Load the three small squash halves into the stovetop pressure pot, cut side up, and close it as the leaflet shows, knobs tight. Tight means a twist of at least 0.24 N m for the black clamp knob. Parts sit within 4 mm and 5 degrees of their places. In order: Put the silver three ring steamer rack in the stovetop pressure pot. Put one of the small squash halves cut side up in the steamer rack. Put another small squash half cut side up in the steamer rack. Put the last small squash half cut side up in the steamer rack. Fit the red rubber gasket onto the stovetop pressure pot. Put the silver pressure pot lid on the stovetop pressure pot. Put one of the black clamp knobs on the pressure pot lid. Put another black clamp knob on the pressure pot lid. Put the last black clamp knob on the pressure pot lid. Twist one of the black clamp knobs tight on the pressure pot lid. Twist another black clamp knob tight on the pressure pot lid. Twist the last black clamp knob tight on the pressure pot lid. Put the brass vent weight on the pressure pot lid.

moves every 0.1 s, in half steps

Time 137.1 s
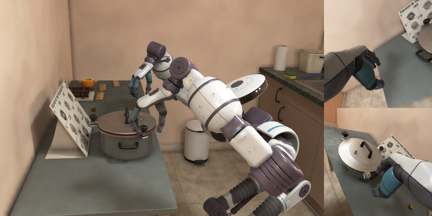C521 R476634675500600499424500434058t521519653i533597654m509598654e529657768 L492621526500600500598500519056t521480653i533404654m509404654e589623460

R491534602
R489536603503504501500e549560519
R492536604
R493532601502504499500
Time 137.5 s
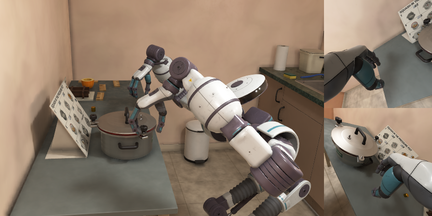C521 R474641694500600499423500436058t521519653i533597654m509598654e540671773 L492621526500600500598500519056t521480653i533404654m509404654e589623460

R491530602
R489532603502502499500
R490532605503504501500
R488530605
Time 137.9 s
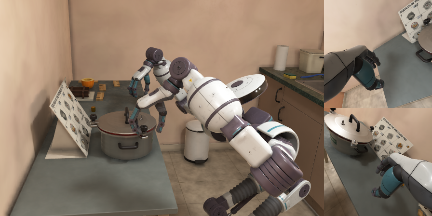C521 R471648718500600499422499438058t521519653i533597654m509598654e548682774 L492621526500600500598500519056t521480653i533404654m509404654e589623460

R490530605502502499500e533526504
R491534602502504499500e532528502
R493534601e538516506
R494534603e545504510
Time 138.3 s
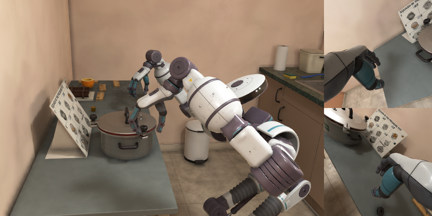C521 R469655740500600499421500439058t521519653i533597654m509598654e555688775 L492621526500600500598500519056t521480653i533404654m509404654e590623460

R492532604503504501500e548492512
R490530605e537494509
R490538594e524500504
R492552575502502499500
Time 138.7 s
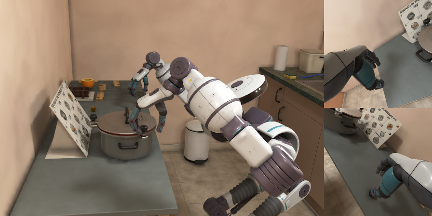C521 R467661759500600499420500440058t521519653i533597654m509598654e563688777 L492621526500600500598500519056t521480653i533404654m509404654e589623460

R495560549
R497558521503502501500
R499542507
R500520500
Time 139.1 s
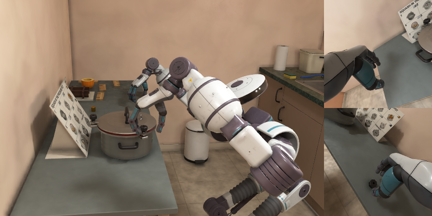C521 R466674768500600500419500441058t521519653i533597654m509598654e568692776 L492621526500600500598500519056t521480653i533404654m509404654e589623460

hold
hold
hold
hold
R500516500
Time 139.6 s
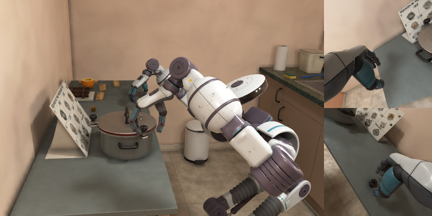C521 R466675768500600500419500442058t521519653i533597654m509598654e568693776 L492621526500600500598500519056t521480653i533404654m509404654e589623460

R500534500
R500544500
R500538500
R502524499
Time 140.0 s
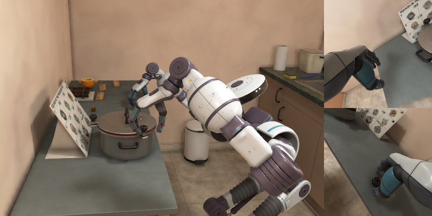C521 R466682768500600501419501442058t521519653i533597654m509598654e572696776 L492621526500600500598500519056t521480653i533404654m509404654e589623460

hold
hold
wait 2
Rt500506500i500497500m500497500
Rt500509500i500493500m500493500
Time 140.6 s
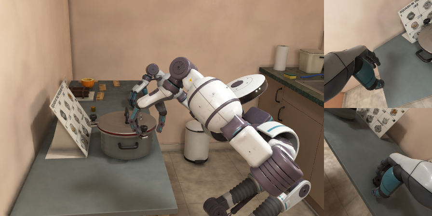C521 R466683768500600500419500441058t521519653i533597654m509598654e572697776 L492621526500600500598500519056t521480653i533404654m509404654e589623460

Rt500512500i500490500m500490500
Rt500511500i500489500m500489500
Rt500510500i500489500m500489500
Rt500510500i500489500m500489500
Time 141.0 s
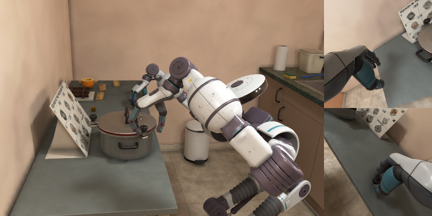C521 R466683768500600500419500442031t521533653i533584655m509585654e572697776 L492621526500600500598500519056t521480653i533404654m509404654e589623460

Rt500503500i500496500m500496500
Rt501506498i500499499m500498498
Rt502516495i499496498m500495497
Rt502522493i499492497m500492496
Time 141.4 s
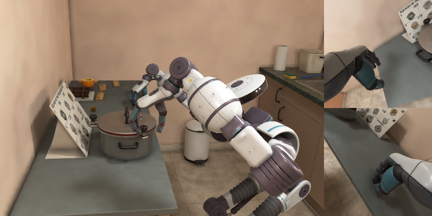C521 R466683768500600500419500442027t522535653i534582654m509583654e572697776 L492621526500600500598500519056t521480653i533404654m509404654e589623460

Rm500491496
Rt502521494i498488497m499488496
R500486500
R500464500
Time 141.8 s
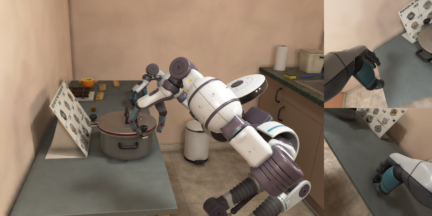C521 R466683768500600500419500442026t522536653i533581654m509582654e572697776 L492621526500600500598500519056t521480653i533404654m509404654e589623460

R500436496500498500500
R501412488500496500500e461458507
R501406471500490500500e454452506
R501418442500480500500e453456503
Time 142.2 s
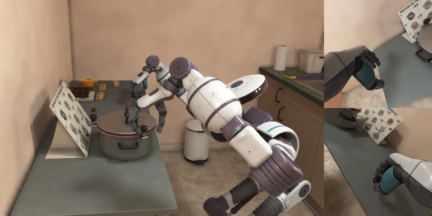C521 R467666766500600500421500439026t522536653i533581654m508582654e564689777 L492621526500600500598500519056t521480653i533404654m509404654e589623460

R500436418500470500500e453462500
R504454403501464497500e462472498
R506466397499462498500e463472498
R503470396499462498500
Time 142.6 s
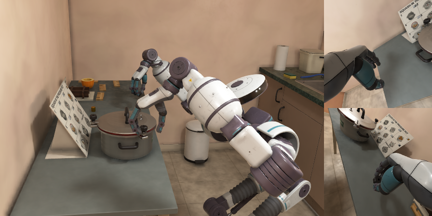C521 R468655746500600501438500422026t522536653i533581654m508582654e555682776 L492621526500600500598500519056t521480653i533404654m509404654e589623460

R503470396499462498500
R503468396499462498500
R503468396497462499500
R503468396497462499500
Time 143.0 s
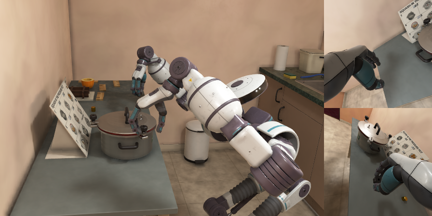C521 R469648725500600501462501408025t522536653i533581654m508582654e546675775 L492621526500600500598500519056t521480653i533404654m509404654e589623460

R503470396497462499500
R503472396497462499500
R505470395499460498500
R507468395499460498500
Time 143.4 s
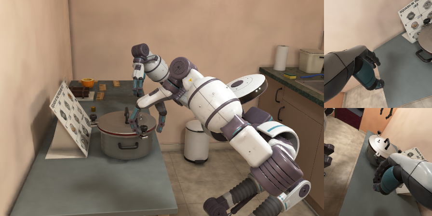C521 R470643706500600501485501401025t522536653i533581654m508582654e536665771 L492621526500600500598500519056t521480653i533404654m509404654e589623460

R508466392497462499500
R509466394497462499500
R508466396497462499500t501521494i499489497
R504472398497462499500e439440461
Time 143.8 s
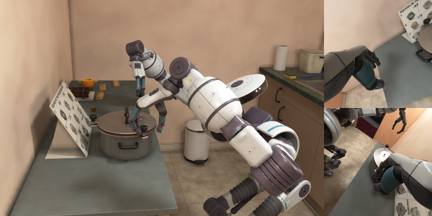C521 R473635684500600501514501401025t522536653i533581654m508582654e524651765 L492621526500600500598500519056t521480653i533404654m509404654e589623460

R503486399499464498500
R502504402499464498500
R503520423498472501500
R501536455498484501500
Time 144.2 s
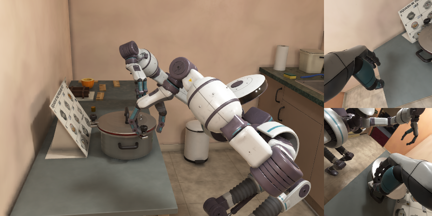C521 R474634661500600501541501409025t521536653i534581654m508582654e513642757 L492621526500600500598500519056t521480653i533404654m509404654e589623460

R499534485
R499520498
hold
hold
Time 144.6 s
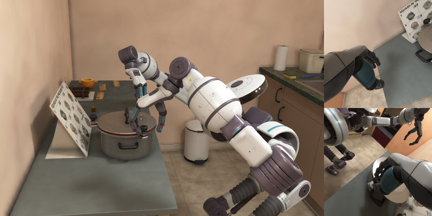C521 R474639659500600500543500410025t521536653i534581654m508582654e513643757 L492621526500600500598500519056t521480653i533404654m509404654e589623460

hold
hold
hold
hold
R498504501
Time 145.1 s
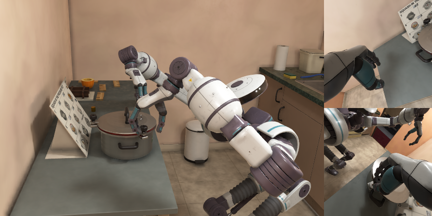C521 R474639659500600500543500410025t521536653i534581654m508582654e514643757 L492621526500600500598500519056t521480653i533404654m509404654e589623460

R496508502
R498512501
R500510500
R500510500
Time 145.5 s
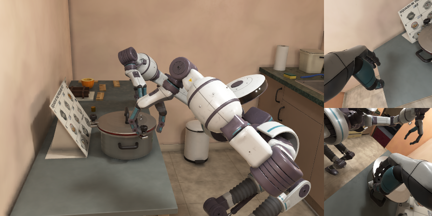C521 R474641659500600500543500410025t521536653i534581654m508582654e514644757 L492621526500600500598500519056t521480653i533404654m509404654e589623460

R500510500
R500510500
R500510500
R500510500
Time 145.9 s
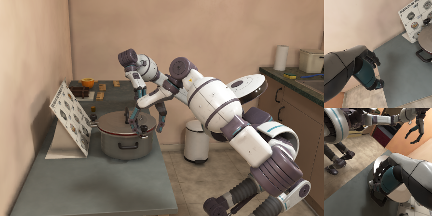C521 R474643659500600500543500410025t521536653i534581654m508582654e514645758 L492621526500600500598500519056t521480653i533404654m509404654e589623460

R500510500
R500510500
R500508500
hold
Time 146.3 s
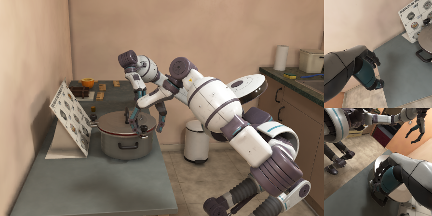C521 R474645659500600500543500410025t521536653i534580654m508582654e515645758 L492621526500600500598500519056t521480653i533404654m509404654e589623460

hold
L497506521500492500500t500499500m500501500
L495512545500482500500
L492518571500474500500
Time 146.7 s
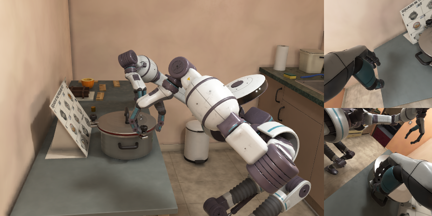C521 R474645659500600500543500410025t521535653i534580654m508582654e515646758 L491622532500600500596500527054t521479653i533404654m509405654e587622462

L492520586500468500500e446460544
L490522596499464498500e436452555
L488522599497464499500e431450564
L488526599498464501500e427456570
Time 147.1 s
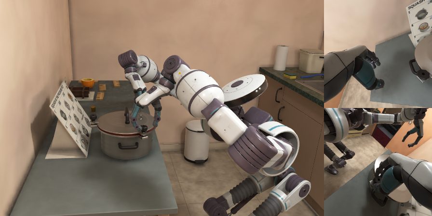C521 R474645659500600500543500410025t521535653i534580654m508582654e515645758 L489627552500600500586500551054t521479653i533404654m509405654e573613473

L489526596500464500500e426460578
L488524595500464500500e429460583
L486522595500464500500e429462592
L489522596500464500500e437460595
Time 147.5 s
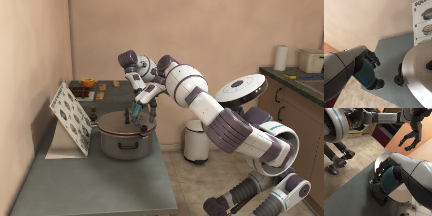C521 R474645659500600500543500410025t521535653i534580654m508582654e515645758 L486632572500600501569500572054t521479653i533404654m509405654e558605490

L489522592499466498500e449452598
L492522571497474499500e468458577
L495522545498484501500e479480548
L497516517e491496518
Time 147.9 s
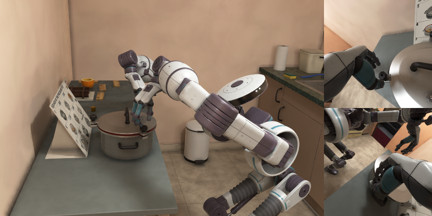C521 R474645659500600500543500410025t521535653i534580654m508582654e515645758 L484637585500600499556500583054t521479653i533404654m509405654e549597506

hold
hold
hold
hold
L501516502
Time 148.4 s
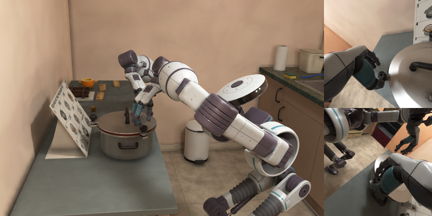C521 R474645659500600500543500410025t521535653i534580654m508582654e515645758 L484637585500600500556500583054t521479653i533404654m509405654e549597506

L503532501
L500540500
L500536500
L500522500
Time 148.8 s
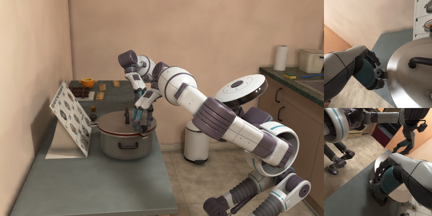C521 R474645659500600500543500410025t521535653i534580654m508582654e515646758 L484643585500600500556500583054t521479653i533404654m509405654e547600505

hold
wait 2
Lt500497500i500503500m500503500
Lt500493500i500506500m500507500
Lt500490500i500509500m500510500
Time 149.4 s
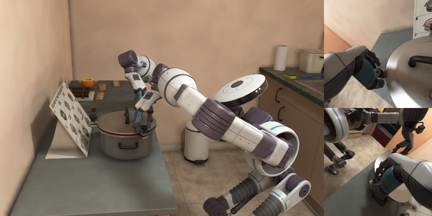C521 R474645659500600500543500410025t521535653i534580654m508582654e515645758 L484645585500600500556500583052t521478653i533406654m509406654e547601505

Lt500489500i500511500m500511500
Lt500490500i500511500m500511500
Lt500494500i500511500m500511500
Lt500503500i500504500m500505500
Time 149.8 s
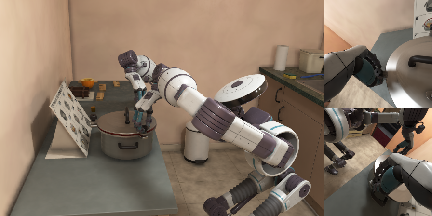C521 R474645659500600500543500410025t521535653i534580654m508582654e515645758 L484645586500600500556500583029t521468654i534419655m509420655e547601505

Lt501496499i500501500m500502499
Lt501485496i499504498m499505497
Lt502476494i499508498m499509496
R498502501500522500500 L500502500500524500500t502475493i499510497m499511496
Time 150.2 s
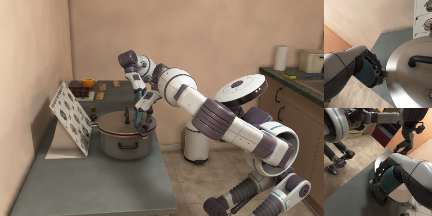C521 R474645659500600500543500410025t521536653i534580654m508582654e515646758 L484645586500600500556500583027t521468653i534420654m509420654e547601505

R498502501500566500500 L500500500502566499500t502475493e525528441
R500504500500598500500 L499500498502598499500m499512495
R500504500500608500500 L499500498503608501500e537568407
R497504499498608501500 L499500498503606501500i498511496
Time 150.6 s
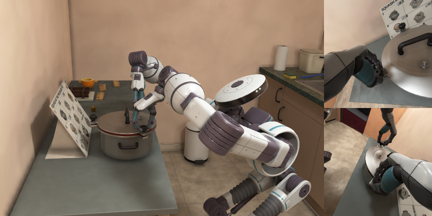C521 R474645659501600501485501401025t521536653i534580654m508582654e523652764 L485645586501600499593500536026t522467653i534421654m508421654e553610490

R498504501499606503500 L499500498503604501500
R498504501499602503500 L497500499503602501500e519590438
R496504502501600502500 L497498499503600501500
R496504502501598502500 L497498499504598498500
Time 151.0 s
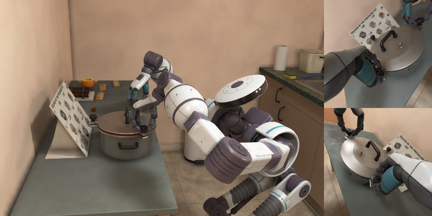C521 R474645659501600500428501431025t521536653i534580654m508582654e525653766 L485645585500600499596500472026t522466653i534420654m508421654e557627478

R496504502501598502500 L498498501504598498500e480578492
R496504502501598502500e459448471 L498498501502598499500
R495504503501580502500 L498498501502578499500
R495504503503550501500 L498498501502550499500
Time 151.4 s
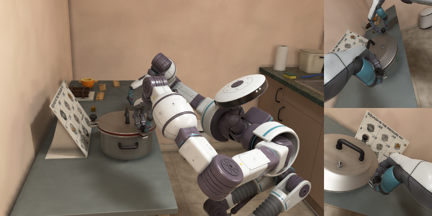C521 R474645659501600499400501493025t522535653i534580654m508581654e518644760 L484645585499600499555500417026t522466653i534420654m508421654e551642478

R497504504503530501500 L499498503501530497500
R497504504503524501500 L499498503501522497500t500477494i498512497
R497504504501524502500 L499498503499522498500
R497504504500524500500 L499498503500522500500
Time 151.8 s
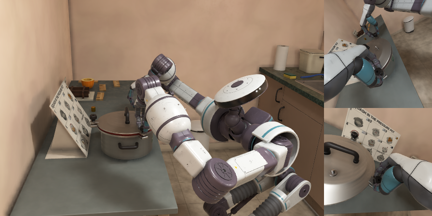C521 R474645659500600500402500518025t521535653i534579654m508581654e515639757 L484645585500600500533500406026t522466653i533420654m508421654e548646481

R497504504500522500500e501470493 L499498503500522500500
R497504504502522499500e510454493 L498498501500522500500
R497504504503524501500e513450496 L499498503500522500500
R497504504501524502500e517448494 L499498503499522498500
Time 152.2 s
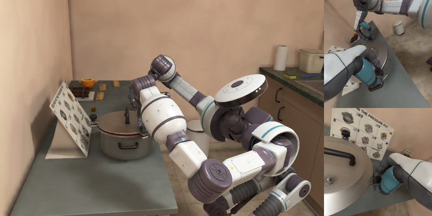C521 R474645658501600500406500534025t521535653i534579654m508581654e516631756 L484645585499600500518501402026t522466653i533420654m508421654e545648484

R497504504500530500500e518440491 L499498503499530498500
R498504505500538500500e521424483 L499500503500538500500
R497504504500544500500t503523493m500491497e523414478 L500500500500542500500
R500504504501546502500e524412471 L500500500500544500500
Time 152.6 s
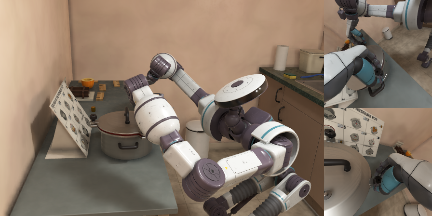C521 R474645658501600500415501553025t521535653i534579654m508581654e520616753 L484645585500600501496501400026t521466653i533420654m508421654e540650489

R498502505503546501500e522416467 L498500501499546498500
R498502505502560499500e522398449 L498500501497560499500e463496549
R498502505500582500500e525378428 L499500503497580499500e468458553
R500502504501588502500t501513497i499495499m500495499e523382418 L498500501498584501500t500487497i499507498m500507498e480428545
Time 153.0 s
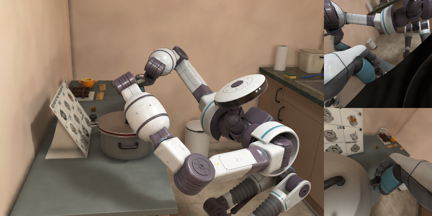C521 R474645659501600499450501586025t522534653i534579654m509580654e525595743 L484645585500600501449500414026t521466653i533420655m508421654e533648498

R500502504503576501500t500501500i500499500m500499500e515410426 L498500501498574501500t500499500i500501500m500501500e488424539
R500502504502564499500t500499500i500501500m500501500 L498500501497564499500t500501500i500499500m500499500e491432537
R499502503502560499500e504450447 L498500501497558499500e497428535
R499502503502544499500t500501500i500502500m500502500 L498500501497542499500t500501500i500499500m500499500e505432524
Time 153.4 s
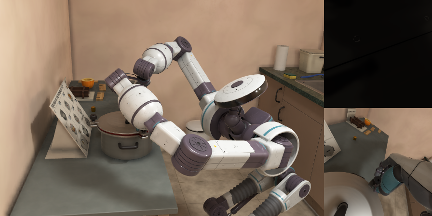C521 R474645659500600500498500600030t522531654i534580654m509581654e528580730 L484645586500600501414501449029t521468654i534418655m508419655e531634505

R500500500502522499500t501501500i500502500m500502500 L502498499498520501500m500499500
R500500500500506500500t501498499i500505500m500505500 Lt500504500i500497500m500495500
Rt501497499i500506500 Lt500505500i500494500m500493500
Rt500497499m500504500 Li500495500m501494500
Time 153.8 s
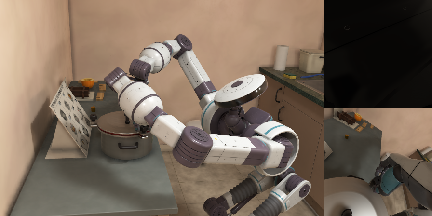C521 R474645659500600500507500600036t522529653i534584654m509586654e528578727 L484645585500600500410500457036t521471654i534415655m508415655e532629507

Lt500501500
Rt499500500 L500500500
R500500500500472500500i500501500e529484501 L500500500500472500500e516494477
R500500500500428500500e560482522 L500500500500428500500e542488440
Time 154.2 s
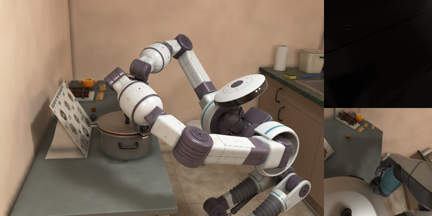C521 R473646659501600500500500600039t522528653i534587654m509587654e530577727 L484645586500600500413500450040t521472654i534412655m509412655e533628505

R504496500501398502500e569506556 L503498496500398500500e567482413
R506494499499388503500e558546588 L504496498503388501500
R504500503498390501500 L500498500503390501500
R497502504498394501500 L498500501503394501500e592466418
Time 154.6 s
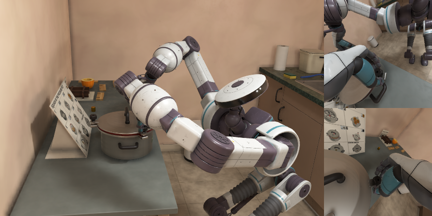C521 R474645659501600500438500579040t521528653i534588654m509588654e541585743 L484645585500600498463499407040t521472654i534412655m509412655e548623489

R496502502498398501500 L498502501504398503500e594452433
R500500500499404503500 L502498499504402503500e594436451
R502500499499408503500 L504498498504408503500e591426467
R500500500498414501500 L502498499504414503500
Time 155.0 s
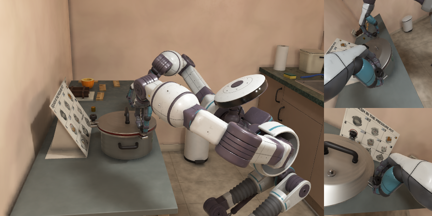C521 R474645659500600501402500518040t521528653i534588654m509588654e537617763 L484645586501600498534498406040t521472654i534412655m509412655e566609479

R498502501497422499500 L500500500504422503500
R498502501499426498500 L499500498502424504500e550440507
R497502499500426500500 L499500498501424502500e524466508
R500500500500424500500 L502500499501424502500e501486511
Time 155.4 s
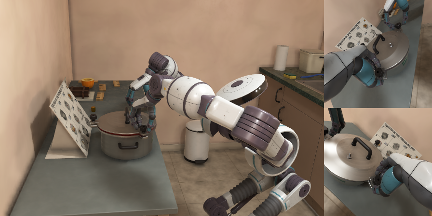C521 R474645659500600501411500455040t521528653i534588654m509588654e530644767 L484645585501600500584499446040t521472654i534412655m509412655e576598481

R500502500499422498500 L500502500499422503500e488488517
R498500501499418498500 L499500503498416501500e472484534
R498500501499412498500 L501500502498410501500e453490545
R499500503499408498500 L501500502496408502500e431506551
